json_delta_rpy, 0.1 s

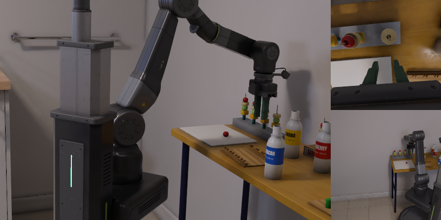R 452 -344 920, 0 0 -100, -65 -76 0, 33. Base. Camera -1405 -837 1352, 88 41 -22, 43 -90 4

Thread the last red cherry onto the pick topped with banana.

{"arm": {"position": {"x": -5.1, "y": 22.2, "z": -6.4}, "grip": 0.39}}
